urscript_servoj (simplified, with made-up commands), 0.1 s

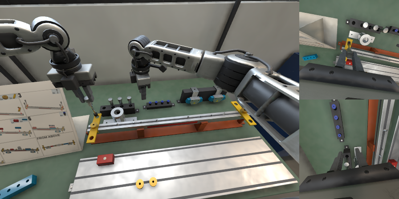R joints 81 11 -81 70 -101 93 142, 510 -25 145, -1 0 -100, -99 -11 1, 38. L joints 107 44 -105 105 -79 84 -121, 436 178 212, 0 0 -100, 0 -100 0, 19. Torso joints 452. Base. Head -7 46. Camera 120 -10 506, 69 -8 -72, -12 -99 0
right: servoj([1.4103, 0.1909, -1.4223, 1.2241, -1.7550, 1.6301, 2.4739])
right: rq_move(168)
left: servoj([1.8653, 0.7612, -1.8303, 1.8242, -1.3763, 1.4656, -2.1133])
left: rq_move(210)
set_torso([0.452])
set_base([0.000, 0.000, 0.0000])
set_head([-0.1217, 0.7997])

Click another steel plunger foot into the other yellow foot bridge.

right: servoj([1.4327, 0.0027, -1.4356, 0.9852, -1.7594, 1.6079, 2.3194])
left: servoj([1.8659, 0.7612, -1.8295, 1.8246, -1.3753, 1.4658, -2.1128])
left: rq_move(255)
set_base([0.000, 0.000, -0.0001])
